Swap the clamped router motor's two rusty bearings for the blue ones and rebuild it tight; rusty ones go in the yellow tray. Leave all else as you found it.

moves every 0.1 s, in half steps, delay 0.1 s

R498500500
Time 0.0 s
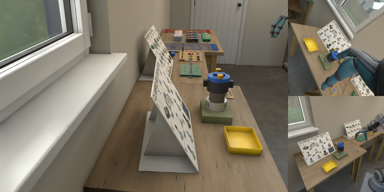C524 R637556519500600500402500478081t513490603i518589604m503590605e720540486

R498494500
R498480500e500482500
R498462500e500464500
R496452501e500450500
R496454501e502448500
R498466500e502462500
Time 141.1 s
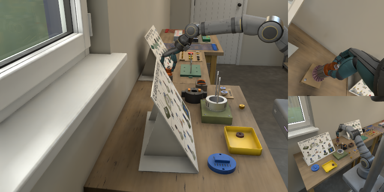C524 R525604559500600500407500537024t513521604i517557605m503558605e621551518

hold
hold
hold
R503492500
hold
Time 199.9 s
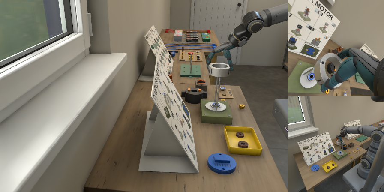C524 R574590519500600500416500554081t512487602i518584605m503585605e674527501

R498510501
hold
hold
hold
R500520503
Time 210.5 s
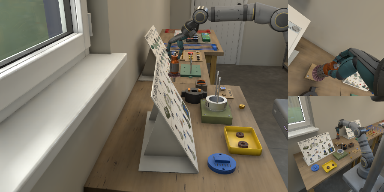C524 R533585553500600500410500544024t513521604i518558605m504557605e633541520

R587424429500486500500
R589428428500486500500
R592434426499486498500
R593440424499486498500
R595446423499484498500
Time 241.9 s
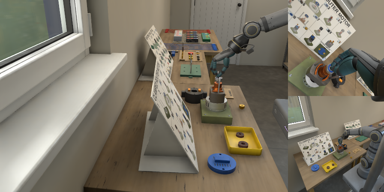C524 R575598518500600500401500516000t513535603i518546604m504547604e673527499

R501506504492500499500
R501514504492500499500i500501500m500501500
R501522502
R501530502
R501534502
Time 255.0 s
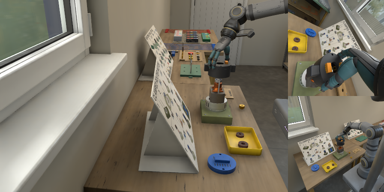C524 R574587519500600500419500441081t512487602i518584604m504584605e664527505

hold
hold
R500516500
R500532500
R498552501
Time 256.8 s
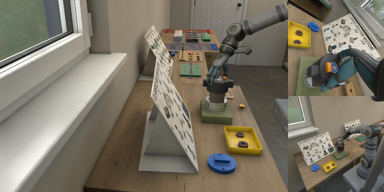C524 R574604518500600500419500441081t512486602i519586604m504586604e659528507

R500462503t500499499i500502500m500502500
R500452503t500497499i500505499m500505500
R500452503t500494497i500509496m500509497
R498466501t501496498i499508496m500509497
R500482500m500506497
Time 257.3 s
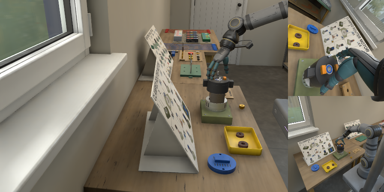C524 R574597519500600500419500441081t512482600i519592603m504592604e662527506

Rt501500500
Rt500502500m500500499
Rt500502500
R498498501t500506503i500496502m500497502
R499484498500496500500t500511505i500490505m500492504
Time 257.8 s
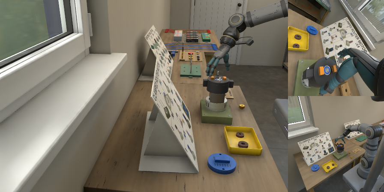C524 R574595518500600500419500441081t513481599i518597600m504597601e662527506

R497472492500490500500t500511505i500487505m500488504
R495468469500480500500t500513502i500488503m500488502
R488476442500474500500t500510501i500491501m500490501
R482492411500470500500t500507500i500491500m500489500
R480508391500468500500t500509500i500488500m500488500
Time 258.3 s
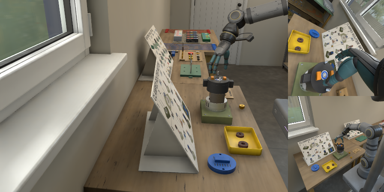C524 R574590514500600500425500434072t513498604i518581605m504583605e662527505

R479522379500470500500t500512500i500487500m500488500
R478532378500474500500t500511500i500487500m500488500
R478538378499476498500t500510500i500495500m500490500
R479542379498478501500t500504500i500495500m500495500
R479546379498478501500t500503500m500497500
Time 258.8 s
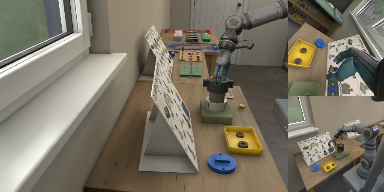C524 R569595489500600501441501419040t513512605i518564605m504564605e657528504

R478548382498478501500t500503500
R480550384500478500500t500502500
R478552385498478501500t501511498i500493499m500496499
R481556385498480501500t500503500i500499500m500499500
R479560387498478501500t500499500i500501500m500501500
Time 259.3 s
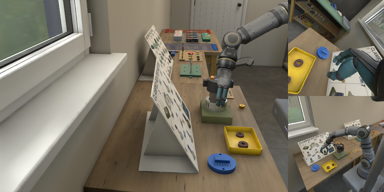C524 R565604465500600501454501411033t513516604i518561605m504561605e645531502

R481564390500476500500
R481568393500476500500t500498500
R483574401498472501500
R485578412498470501500
R488572439498472501500
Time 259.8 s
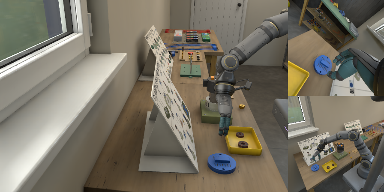C524 R560620438500600501472501404031t513518604i518561605m504561605e629541496

R494560465498478501500
R499536488
R500516497
hold
R500500503
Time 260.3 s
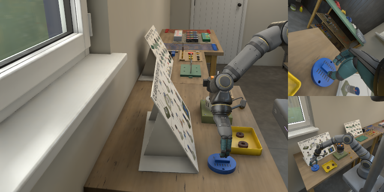C524 R559631430500600500487500401031t513518604i518561605m504562605e620550493

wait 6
R502498503
hold
hold
hold
R501512502
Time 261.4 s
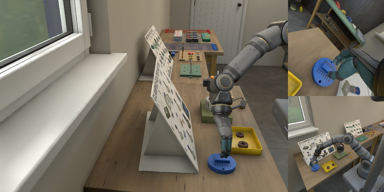C524 R559632430500600500486500401031t513518604i518561605m504562605e620550493

R501528502
R501538502
R501540502
R501526502
hold
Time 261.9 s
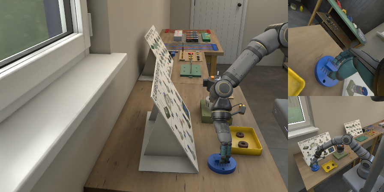C524 R559638430500600500486500401031t513518604i518561605m504562605e618553493

R500502503
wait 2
Rt500504500i500496500m500496500
hold
Rt500504500i500496500m500496500
Rt500503500i500496500m500496500
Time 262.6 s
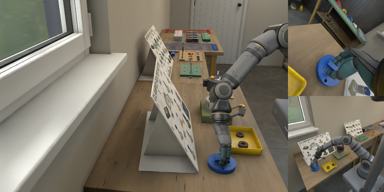C524 R559639430500600500486500401026t513520604i518558605m504559605e618553493

Rt500503500i500496500m500496500
Rt500503500i500496500m500496500
Rt500503500i500496500m500495500
Rt500503500i500496500m500496500
Rt499500500i501500500m499500500
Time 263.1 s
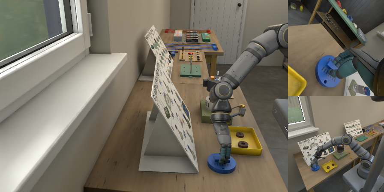C524 R559639430500600500486500401017t513524604i518553605m504554605e618553493

Rt500508498i500496499m500499499
Rt501515495i499491497m500496498
Rt502520493i499488495m500494497
R501490502
R500472503i500487495m500493497
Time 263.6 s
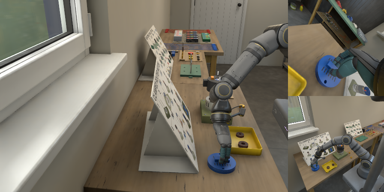C524 R559639430500600500486500401013t513526604i517551605m503552605e618553493

R502444513
R504418529m501493498e536456508
R511402552
R513398572
R516402587
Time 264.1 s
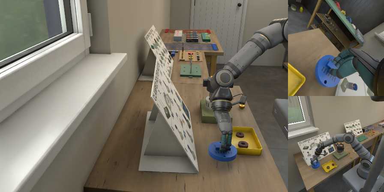C524 R560627434499600500486500401013t513526604i519551605m504552605e623547495

R517408599502502499500
R519414605
R519420610
R521426613
R520430616499500498500
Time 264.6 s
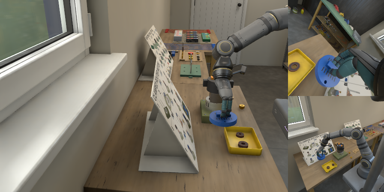C524 R563607455499600500485500401013t513526604i519551605m504552605e636536502

R522434618
R521438621
R520442622
R521446623
R522450625502502499500t503519493i498488496
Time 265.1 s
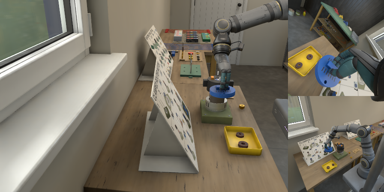C524 R568593480500600500485499401013t513526604i519551605m504552605e646531507

R523454627
R521462628
R521472628
R520488612
R516506587
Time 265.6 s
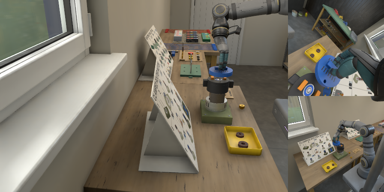C524 R573584507500600500484500401013t514526604i517551605m504551605e649531511

R510524557
R504534529500502500500
R501532512
hold
hold
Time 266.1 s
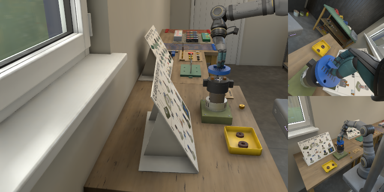C524 R575588519500600500484500401013t514526604i517551605m504551605e647532515

hold
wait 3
R499500498
hold
hold
hold
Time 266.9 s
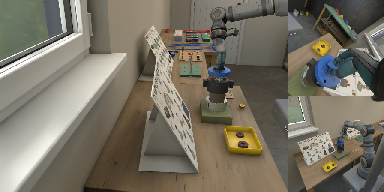C524 R575589519500600500483500401013t514526604i517551605m504551605e647532515

hold
R500500500498494501500t501518494
R500502500498490501500
R500506500
R500508500
R500510500
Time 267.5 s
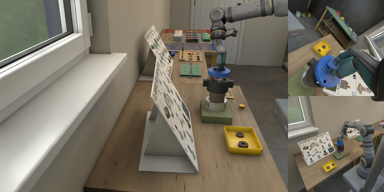C524 R575590518499600499488499401013t514526604i517551605m504551605e647532515

R500510500
hold
R498504501
hold
hold
